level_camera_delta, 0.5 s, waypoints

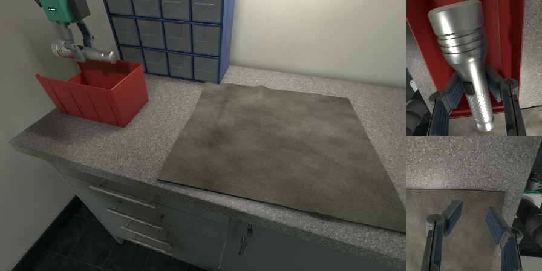R 414 235 201, 0 100 0, -41 0 -91, 34. L -305 212 516, 0 100 0, 25 0 97, 24. Base. Head 14 44. Camera 537, 0 70 71, 100 0 0

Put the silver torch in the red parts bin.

R500500500500501500500 L489499505500504500476 B500500500 E500501
